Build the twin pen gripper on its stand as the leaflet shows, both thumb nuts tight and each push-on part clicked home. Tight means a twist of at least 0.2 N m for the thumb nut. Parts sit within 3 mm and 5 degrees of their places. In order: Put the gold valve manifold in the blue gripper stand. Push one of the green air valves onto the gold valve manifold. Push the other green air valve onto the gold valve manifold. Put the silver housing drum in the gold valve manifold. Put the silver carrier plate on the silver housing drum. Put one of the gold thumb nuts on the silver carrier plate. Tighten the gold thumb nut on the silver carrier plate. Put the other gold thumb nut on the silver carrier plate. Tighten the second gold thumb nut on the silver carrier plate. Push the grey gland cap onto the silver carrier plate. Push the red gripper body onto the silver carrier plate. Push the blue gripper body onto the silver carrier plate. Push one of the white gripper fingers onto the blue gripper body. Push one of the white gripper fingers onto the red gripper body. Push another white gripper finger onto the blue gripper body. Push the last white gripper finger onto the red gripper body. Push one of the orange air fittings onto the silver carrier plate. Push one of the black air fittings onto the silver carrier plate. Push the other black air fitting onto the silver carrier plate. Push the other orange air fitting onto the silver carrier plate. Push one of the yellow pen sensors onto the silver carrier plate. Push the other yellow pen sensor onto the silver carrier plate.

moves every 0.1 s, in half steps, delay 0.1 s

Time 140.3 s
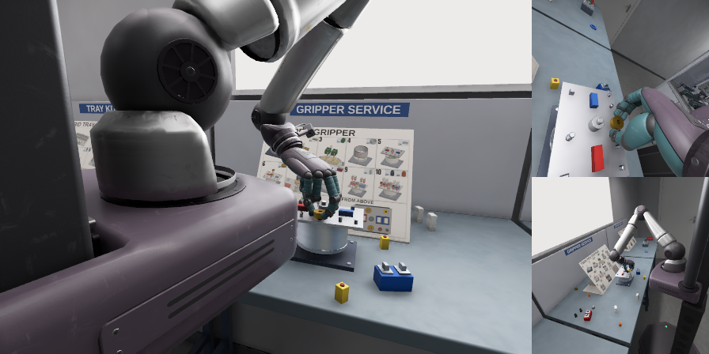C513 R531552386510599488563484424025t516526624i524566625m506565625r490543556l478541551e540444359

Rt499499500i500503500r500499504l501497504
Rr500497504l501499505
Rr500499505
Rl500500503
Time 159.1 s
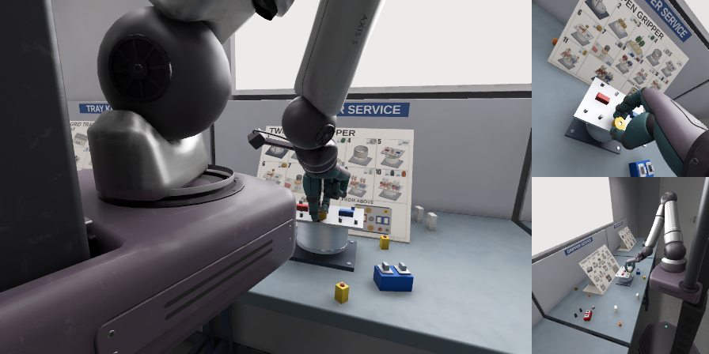C513 R530553386507599515552484584017t517530624i523560625m506564626r490543556l478541551e536429315

R504500498497612497500e485514648
R504502498497614497500
R504502498497622499500t507523493
R501502502497628499500t510523493i498491497m499491496
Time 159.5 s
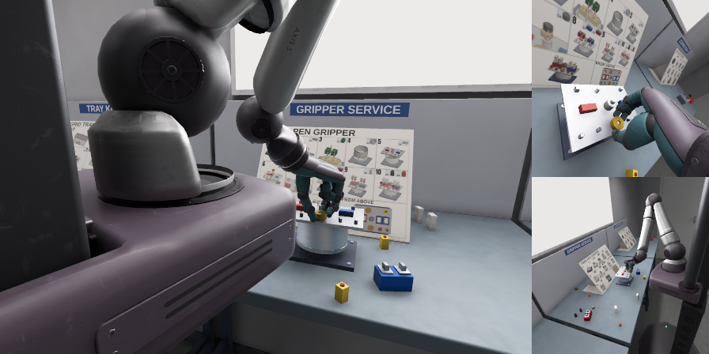C513 R531552386514599507592484535019t510528624i524562625m506563625r490543556l478541551e534429340

R498502505498632501500t513523493i498490497m499494497
R497502508500634500500t516525492i498488496
R497500512500634500500t519524492i498488496m500498500
R497500514500626500500t514515496i498491497
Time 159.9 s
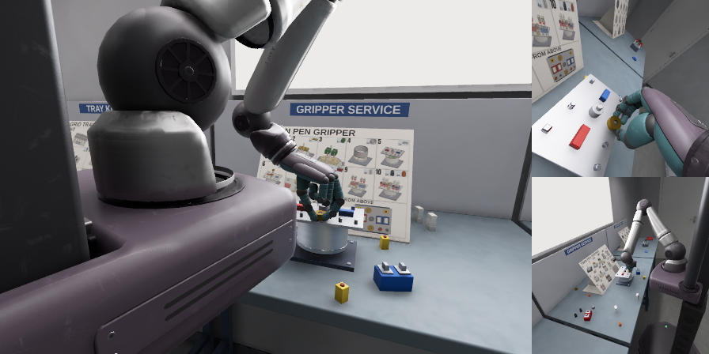C513 R531553384515599495594484470011t505533623i524561625m505556622r490543556l478541551e533436355

R500500515500588500500t504500500i500498499m500501500
R504500514503546501500t500494501i500502500m500503500
R505500511503516501500t501492501i500503500m500505500
Rt503490501i500505500m500507500
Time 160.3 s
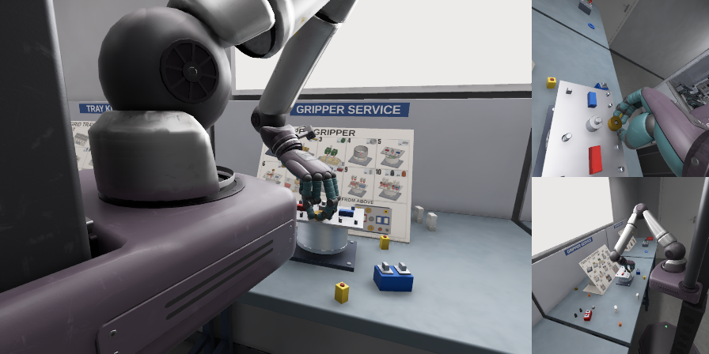C513 R531553385510599487562484423012t503533622i524563625m505557623r490543556l478541551e536441361

R501500506t509489502i500508500m500511501r500499502l501498503
Rt511490502i500506500m501511502r500498506l501498505
Rt513491502r500498504l500499504
Rt512493501m501502501r500499506l500500502
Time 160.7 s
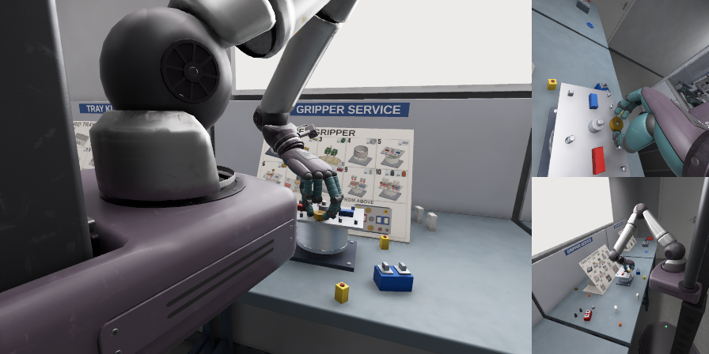C513 R531552385510599487561484422031t510524623i524570625m506570624r490541560l479539555e536441360

R500502500508498508500t510494501r500499505l500500502
R502502499515498511500t508496501
R503500497520500515500
R500498496520490515500t501500501r500500501l500500502
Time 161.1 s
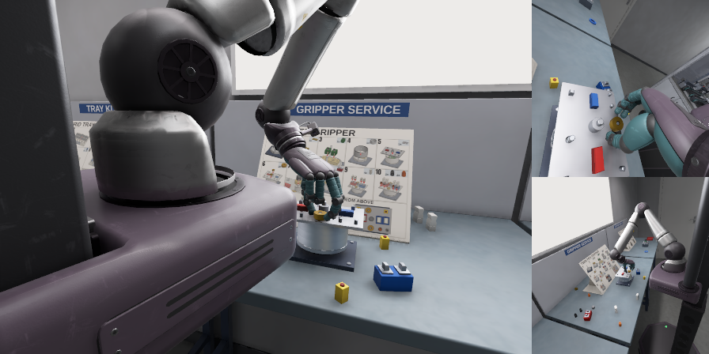C513 R531552386506600492562490422036t521519624i524571625m507570625r490540565l478539557e536440358

R501498497512452512500t497502500
R499498498506408508500t494504500e490468456
R497496499502378504500l501500501
R497494499500368500500t496503500
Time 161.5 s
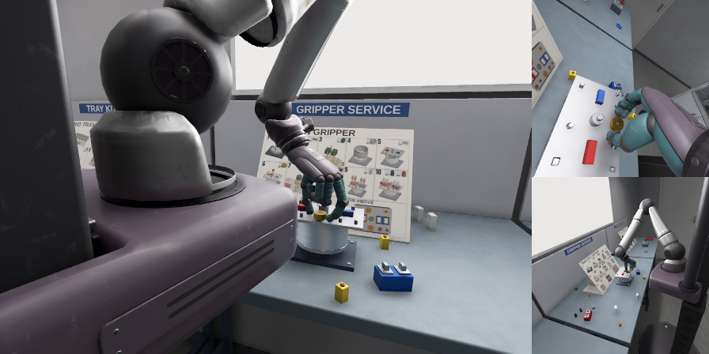C513 R531552386500600500578500438035t519520625i524571625m507570625r490540566l478539559e536435350

R499494498502364499500e482456423
R499494498502364499500
R498494496502364499500
R497494497502364499500e484470383
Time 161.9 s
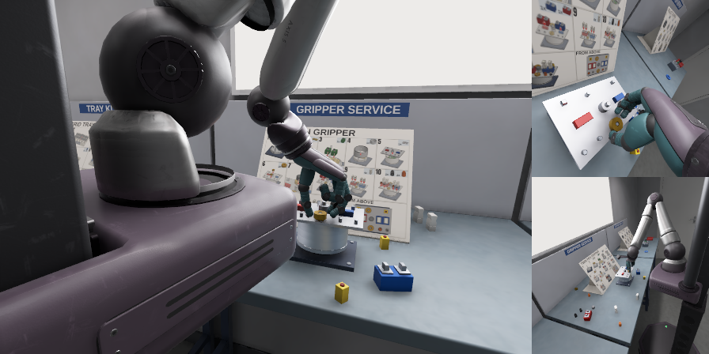C513 R531552386500600500599500512032t515523625i524571625m507570625r490540566l479539559e533428338

R497494497500364500500
R497494497500364500500e502500373
R499494498500364500500
R499496498502366499500i501502501
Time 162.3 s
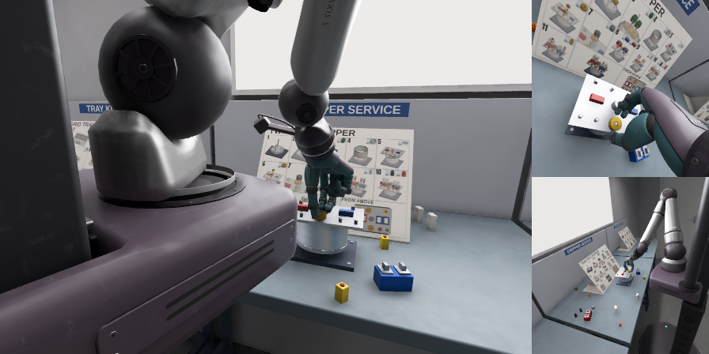C513 R531551386500600499552501585032t515523625i523569625m507570625r490540566l479539559e530424319

R500498496503366501500m500501501
R495502498501364502500
R498506501501364502500m501507503e567568480
R503506501500364500500
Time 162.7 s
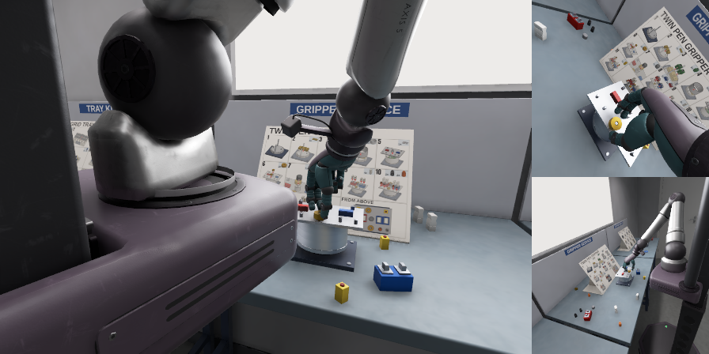C513 R531550385500600500485500599032t515523625i524571626m506569625r490540566l479539559e536430303

R502504499501364502500m500501500
R500504500498364501500m500499500
R501504502498366501500m500499499
R499504503498366501500
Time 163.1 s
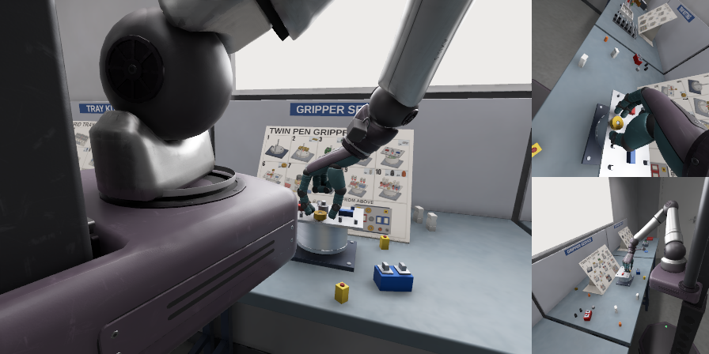C513 R531551385501600500413500549033t515523625i524571626m506571626r490540566l479539559e547441306

R497504503498366501500
R497504503498366501500t500506500i500494500m500495500
R497504503498366501500
R495502504498376501500t500506500i500494500m500495500
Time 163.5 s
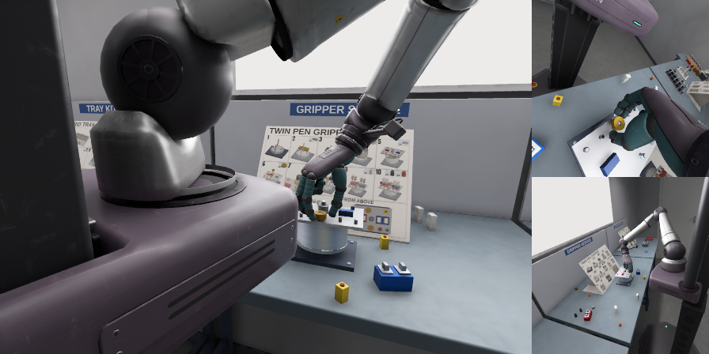C513 R531552385500600500404500472027t515526625i524568626m506568625r490540566l479539559e555450322

R495502504498414501500t500505500i500494500m500500499
R495500504500456500500t500500499i500494500m500501500
Rt499500499i500493499
Rt499508498i499496499m500497500
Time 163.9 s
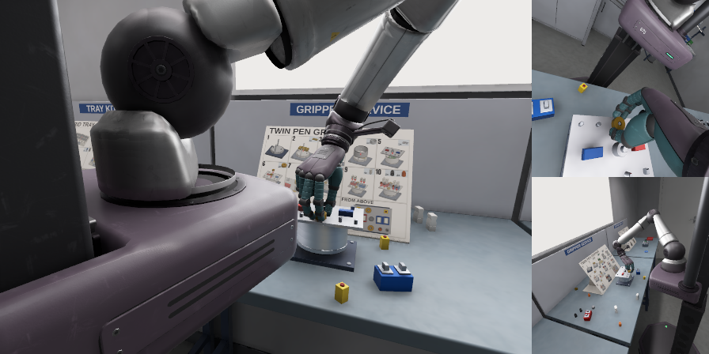C513 R532552385500600500428500431021t517528625i524561626m506567625r490540566l479539559e555453334

Rt500520494i498492497m500492497r500500497l500500498
Rt501523493i498491496m500491496
Rt500524492i498489496m499491496r500500497l501500497
Rt501526491i498487495m499490496r500500497
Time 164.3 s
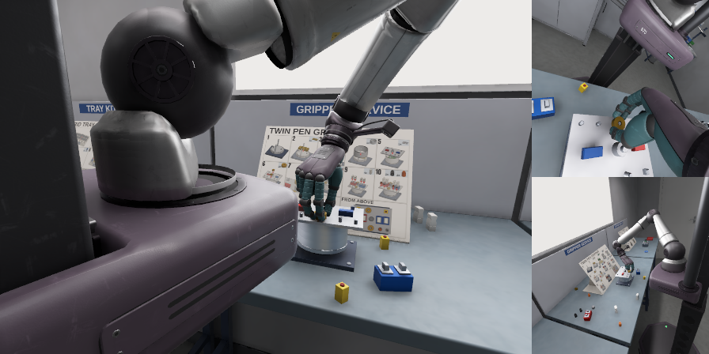C513 R532553385500600500428500431018t517530624i524561625m507565625r490540563l479539557e555453334

Rt501528489i497486495m499488495r500500497l501501498
Rt501531487i497485494m500487495r500500497l500500498
Rt501530487r500500497l500500498
Rl500500498
Rr500501497l500501498
R494498501500510500500
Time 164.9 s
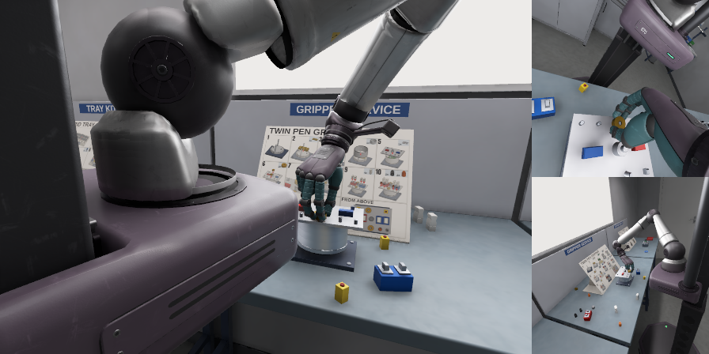C513 R532553385500600500428500431016t517532624i524560625m506565625r490540559l479540553e555453334

R494498501500546500500
R494498501500584500500r499501499l500501499
R494498501501614502500
R494498501501622502500
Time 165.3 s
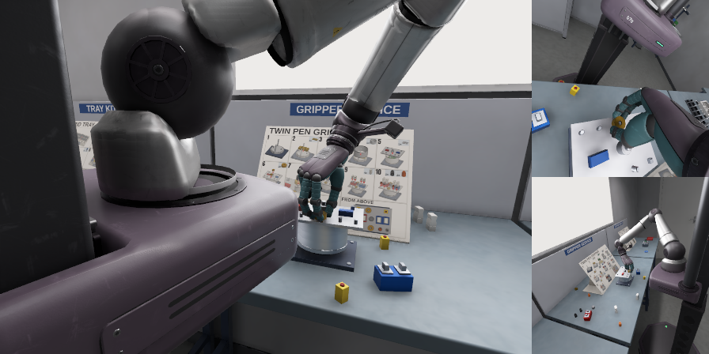C513 R532553385501600499411500454016t517532624i524560625m506566625r490541557l478541552e555452330

R494498502503616501500t501529488m499486494r500501499l500501499
R495498504502604499500
R496498506502590499500
R498498505501578502500
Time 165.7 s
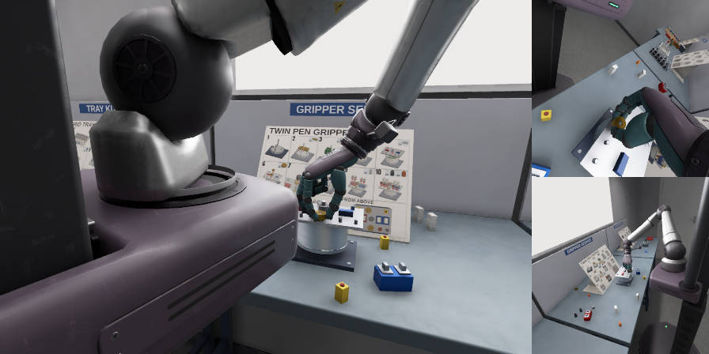C513 R531553385500600499402501518016t515532624i524560625m506566625r490542556l478542551e553447316

R499498507503572501500
R501498506502568499500
R501498506502568499500t506529488r500501500
R501498508502568499500
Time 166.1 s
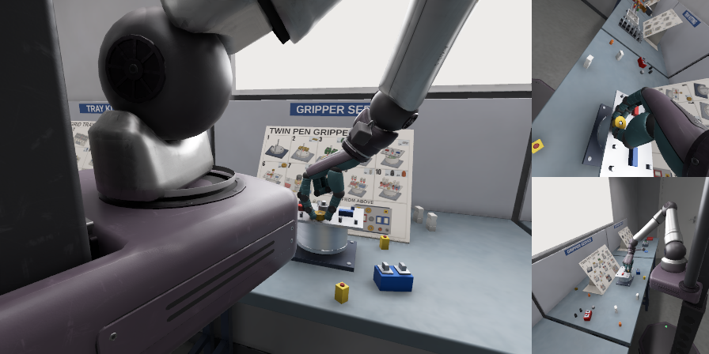C513 R531553384500600499417500556016t512532624i524559625m506567625r490542556l478542551e549443308

R503498507502570499500
R503498507502570499500
R505498507502570499500t509530488i497488495m499484493
R505498507501564497500t508521493i498492497m499488495
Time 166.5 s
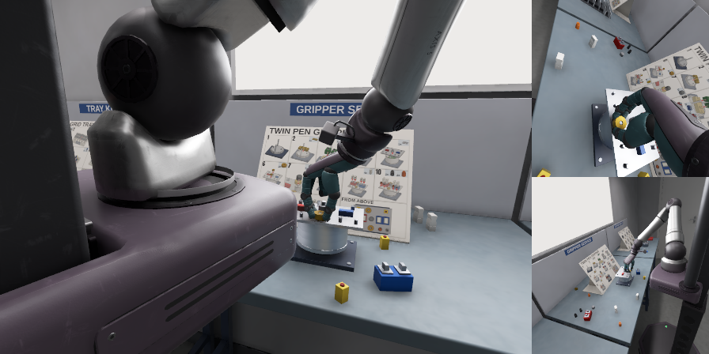C513 R530553384499600500445500584015t510532624i524557624m507567625r490543556l478542551e544438304

R508498508501546497500t503506499i499498500m500496499
R508498508501526497500t502499500i500502500m500501500
R508498508502512499500t502497500i500505500m500503500
Rt502494500i500508500m500505500
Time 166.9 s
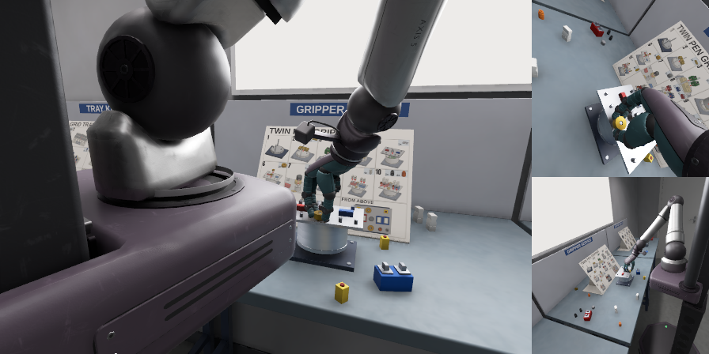C513 R530553385500600500467500594019t510530624i525558625m507569625r490543556l478542551e540434303

Rt503492500i500511500m500506500r500500503l500500503
Rt504494500i499510500m500501500r500499504l500499504
Rt503498500i498507500m500497500r500498507l501497506
Ri499501500r500499504l500498503
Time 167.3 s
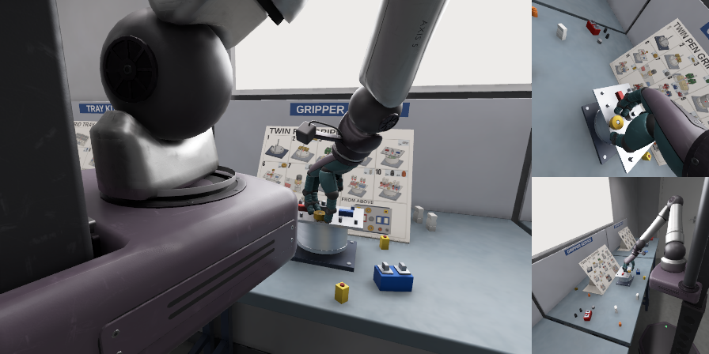C513 R531553386500600500468500595035t514522624i525571625m507573625r490542559l478542554e540435303

Rt501501500r500500503
Rr500500502l500500502
R497498499
Rr500500502
Rr500499501l501500501
Rr500499501
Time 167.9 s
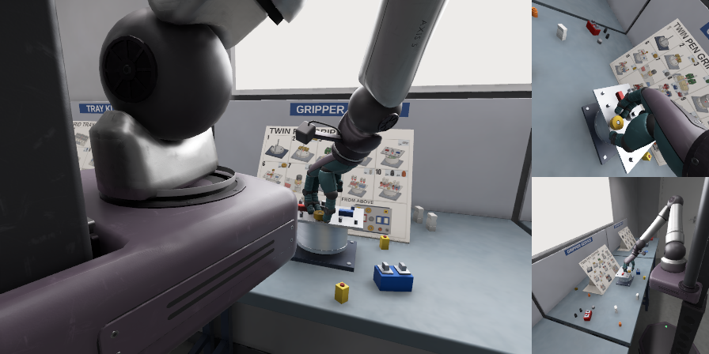C513 R531552386500600500468500595033t515523624i524571625m507570625r490541564l478540558e540434303

Rr500499501
Rl500499501
R497498499500472500500
R497498499500430500500
R499496498500392500500
R501496497500374500500
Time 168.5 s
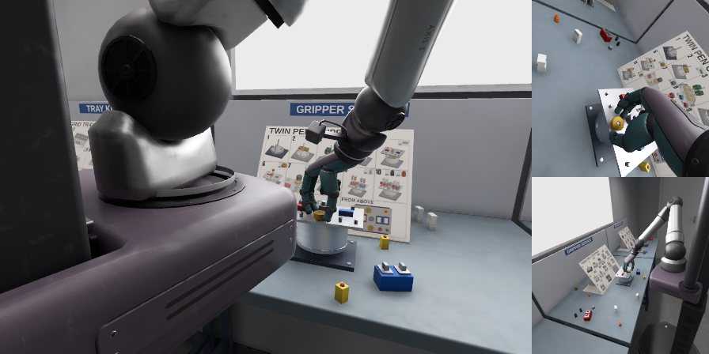C513 R530552386500600500448500585033t515523624i524571625m507570625r490540566l478539560e542436303

R501496497499368498500
R499500498499366498500
R499502498497366499500
R498504501498368501500m500498500
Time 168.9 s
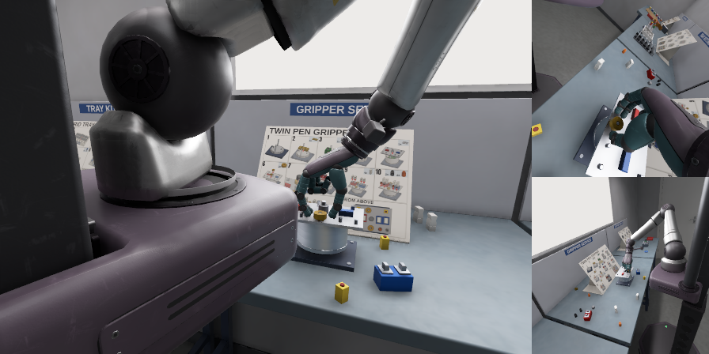C513 R531552386500600501406500534033t515523624i524571625m507570625r490540566l478539560e551446310

R498502501498394501500t500504500i500496500m500495500
R498500501498436501500m500495500
Rt500504500m500495500
Rt500504500i500496500m500495500
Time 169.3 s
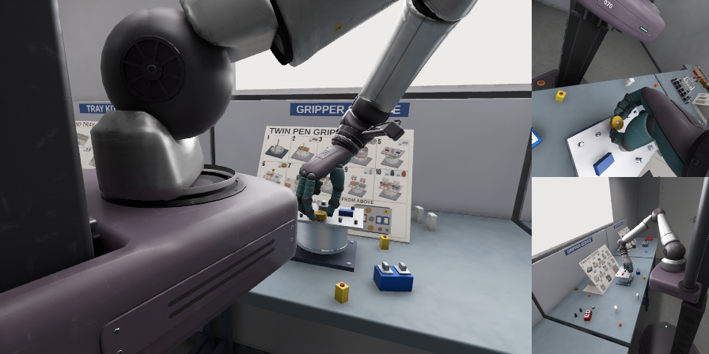C513 R531552386500600500405500469026t515526624i524568625m507565625r490540566l478539560e556452324

Rt500501500m500499499
Rt500499500i500496500m500500499
R499500498i499496500
hold
Rt501509498m499496499l500500499
Rt502520495i499493498m499491497r500500497l501500498
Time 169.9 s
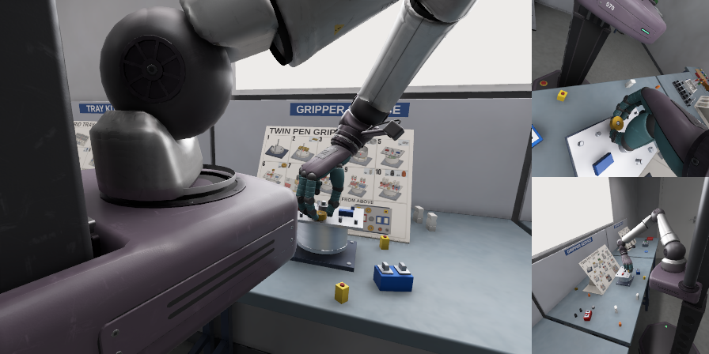C513 R531552386500600500405500468024t515525624i524563625m507565625r490540566l478539560e556452325

Rt502521494i499492497l501501497
Rt502522493i498490496m500490496r500500497
Rt502522492i498489496m500489495r500500497l501500497
Rt502523492i498488496m500488495r500500497l500500498
Rr500500497l500500498
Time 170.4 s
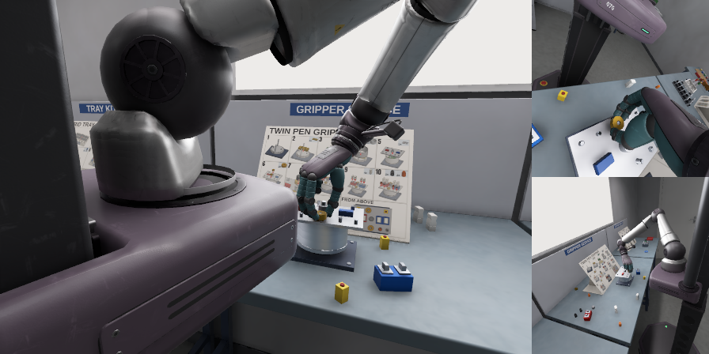C513 R531552386500600500405500468019t515529624i523563625m506564625r490540563l479540557e556452325

Rt501523492r500500497l500500498
hold
Rr500501497l500501498
R497498499500514500500
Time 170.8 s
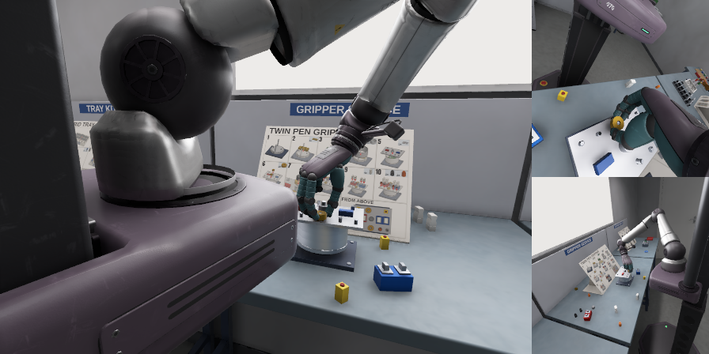C513 R531552386500600500405500468019t515529624i524562625m507563625r490540559l479539553e556452325

R497498499500536500500
R497498499500552500500r499501499l500501499
R497500499500556500500
R497498499502550499500
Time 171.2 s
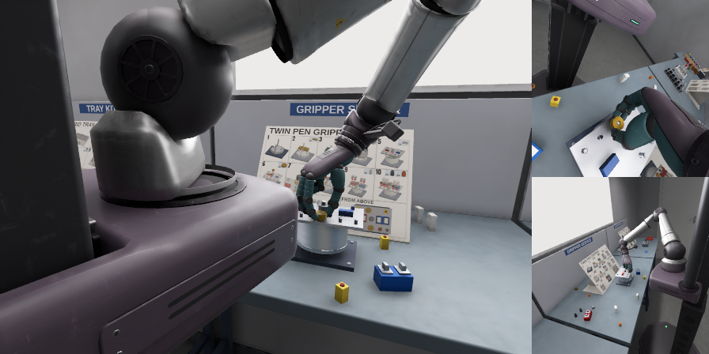C513 R531552386500600500401500483019t513529624i524562625m507563625r490541557l478541552e555451322

R498498501502542499500t506527490i498489496m499486494r500502499l500501499
R498498501502538499500t509530488i498488495m498484493
R498498501500536500500t511533487i497486495m498482492
R498498501500536500500
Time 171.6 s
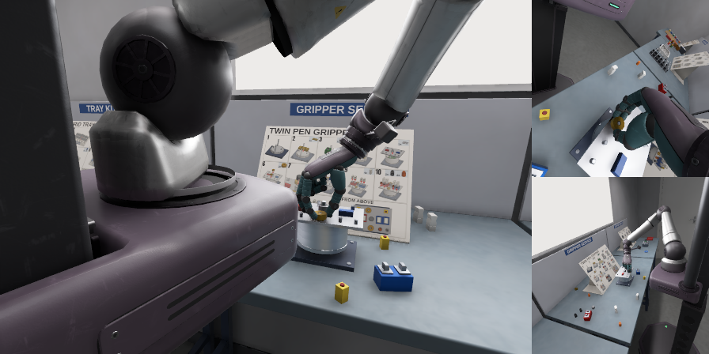C513 R531553385500600500401500513017t509530623i525560624m506564625r490543556l478542551e554449316

R498498501500536500500t513532486
R499498503502536499500
R499498503502536499500t516533486
R499498503502536499500
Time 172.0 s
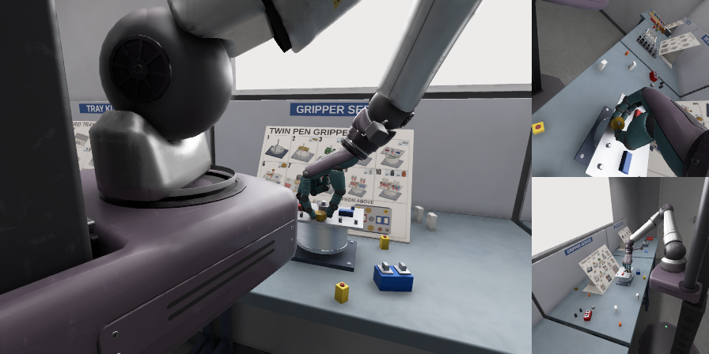C513 R531552385500600500405500532016t507531623i524560625m506564625r490543556l478542551e552447312

R498498501500538500500
R499500498500538500500t517532486i496484493
R498498494500540500500
R498498494500542500500t518532486i497483493m500486493
